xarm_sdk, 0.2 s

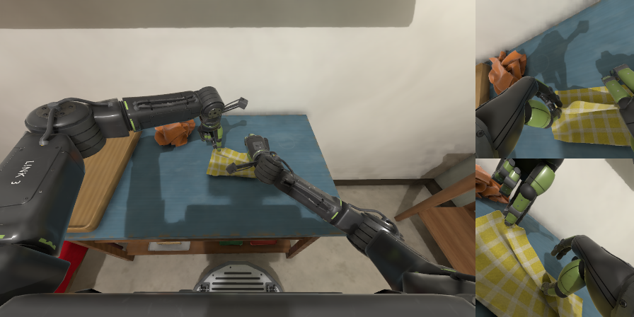R 551 -46 802, 43 5 -90, 89 12 43, 57, tips 15 10 125, 23 82 126, 6 82 126, -10 40 66, -22 39 59. L 544 75 835, -31 -12 -94, -87 -35 34, 0, tips 16 -42 123, 24 -55 125, 5 -55 124, -10 -43 56, -22 -42 51. Base. Head 0 51. Camera 99 0 1331, 62 0 -78, 0 -100 0
right.set_servo_cartesian([550.6, -46.3, 801.8, 154.4, 0.2, 97.6])
right.set_gripper_position(507)
right.move_thumb(15.3, 9.9, 124.8)
right.move_index(23.4, 82.3, 125.5)
right.move_middle(6.4, 82.0, 125.6)
right.move_ring(-10.0, 40.4, 65.8)
right.move_little(-21.6, 39.0, 59.4)
left.set_servo_cartesian([543.9, 74.6, 834.6, 160.3, 0.1, -68.4])
left.set_gripper_position(0)
left.move_thumb(15.9, -41.9, 122.9)
left.move_index(23.8, -55.1, 124.7)
left.move_middle(5.4, -54.6, 124.0)
left.move_ring(-10.4, -42.6, 55.7)
left.move_little(-21.7, -41.7, 51.0)
base.move(0.0, 0.0, 0.0)
head.move(0.1, 51.5)

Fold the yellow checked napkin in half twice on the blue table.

right.set_servo_cartesian([546.2, -61.4, 799.5, 155.4, 0.1, 97.6])
right.set_gripper_position(460)
right.move_thumb(15.3, 12.9, 124.8)
right.move_index(23.4, 79.5, 125.5)
right.move_middle(6.4, 79.3, 125.6)
right.move_ring(-10.1, 40.5, 65.5)
right.move_little(-21.2, 39.2, 59.2)
left.set_servo_cartesian([543.9, 74.4, 834.7, 160.3, 0.1, -68.4])
left.set_gripper_position(4)
left.move_thumb(16.4, -50.5, 119.5)
left.move_index(22.5, -49.9, 122.7)
left.move_middle(6.0, -51.4, 122.3)
left.move_ring(-10.7, -42.7, 55.5)
left.move_little(-21.0, -40.8, 51.6)
base.move(0.1, 0.0, 0.0)
head.move(0.1, 51.4)
